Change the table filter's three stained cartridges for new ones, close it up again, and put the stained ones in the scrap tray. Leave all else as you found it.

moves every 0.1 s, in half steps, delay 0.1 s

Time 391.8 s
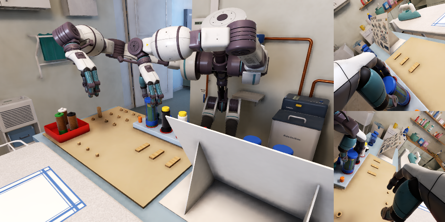C523 R419564462500600500563500422055t521521653i530596655m506595655e421535586 L481582472500600500445500583047t522476653i530409654m505410654e574516466

L502500501500528500500
L502500501500538500500
L503500499500546500500e540490482
L503500499500554500500e548490479
L502500501502560501500e554496475
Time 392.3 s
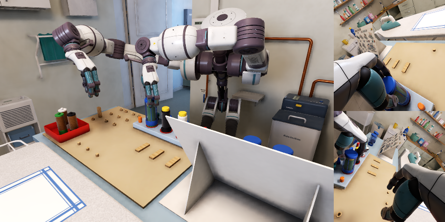C523 R419565462500600500563500422055t521521653i530596655m506595655e421535586 L481582472500600500476500597047t523477653i530409654m506410654e580515463

L503500499501562503500e560502471
L503500499499562502500e563508470
L503500499500562500500e563512470
L503500499502562501500e563518468
L503500497501562503500e563524468
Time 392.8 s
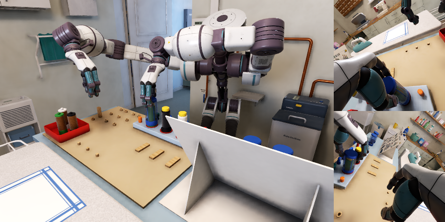C523 R419564462500600500563500422055t521521653i530596655m506595655e421536586 L481582472501600500533500594047t523477653i530409654m506410654e595515456

L503500497501562503500e563528470
L503500497502562501500t500471493e560534471
L502500496502562501500e555538473
L502500496502562501500e549540475
L502500496502562501500e542542478
